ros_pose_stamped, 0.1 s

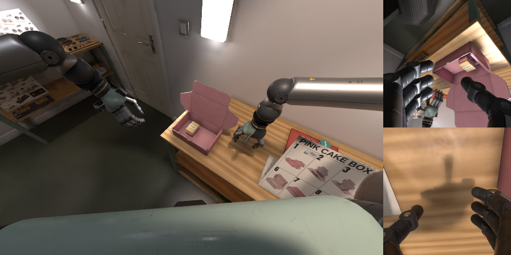R 427 -298 944, 3 -2 -100, 66 75 1, 70, tips 0 -45 145, 23 43 147, 0 43 147, -23 43 147. L 495 195 1091, -7 -50 -86, 100 1 -9, 39, tips 0 30 145, 23 -28 147, 0 -28 146, -23 -28 146. Base. Head -4 54. Camera 128 -5 1502, 59 -4 -81, -7 -100 0
right_pose: {position: {x: 0.4266, y: -0.2978, z: 0.9435}, orientation: {x: 0.356, y: 0.935, z: -0.003, w: 0.017}}
right_gripper: {position: 0.0704}
right_thumb: {thumb_x: 0.0000, thumb_y: -0.0447, thumb_z: 0.1450}
right_index: {index_x: 0.0230, index_y: 0.0432, index_z: 0.1468}
right_middle: {middle_x: 0.0000, middle_y: 0.0433, middle_z: 0.1467}
right_ring: {ring_x: -0.0230, ring_y: 0.0433, ring_z: 0.1467}
left_pose: {position: {x: 0.4952, y: 0.1953, z: 1.0908}, orientation: {x: 0.672, y: 0.693, z: -0.212, w: 0.154}}
left_gripper: {position: 0.0395}
left_thumb: {thumb_x: 0.0000, thumb_y: 0.0296, thumb_z: 0.1447}
left_index: {index_x: 0.0230, index_y: -0.0277, index_z: 0.1467}
left_middle: {middle_x: 0.0000, middle_y: -0.0276, middle_z: 0.1462}
left_ring: {ring_x: -0.0230, ring_y: -0.0278, ring_z: 0.1465}
base: {forward: 0.0000, left: 0.0000, turn_left: 0.000}
head: {pan: -0.068, tilt: 0.941}

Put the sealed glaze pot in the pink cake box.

right_pose: {position: {x: 0.4343, y: -0.3495, z: 0.9413}, orientation: {x: 0.360, y: 0.933, z: -0.010, w: 0.023}}
right_gripper: {position: 0.0709}
right_thumb: {thumb_x: 0.0000, thumb_y: -0.0446, thumb_z: 0.1450}
right_middle: {middle_x: 0.0000, middle_y: 0.0437, middle_z: 0.1468}
right_ring: {ring_x: -0.0230, ring_y: 0.0436, ring_z: 0.1467}
left_pose: {position: {x: 0.4953, y: 0.1950, z: 1.0908}, orientation: {x: 0.672, y: 0.693, z: -0.211, w: 0.154}}
left_gripper: {position: 0.0397}
left_thumb: {thumb_x: 0.0000, thumb_y: 0.0297, thumb_z: 0.1446}
left_index: {index_x: 0.0230, index_y: -0.0278, index_z: 0.1466}
left_middle: {middle_x: 0.0000, middle_y: -0.0277, middle_z: 0.1462}
left_ring: {ring_x: -0.0230, ring_y: -0.0279, ring_z: 0.1464}
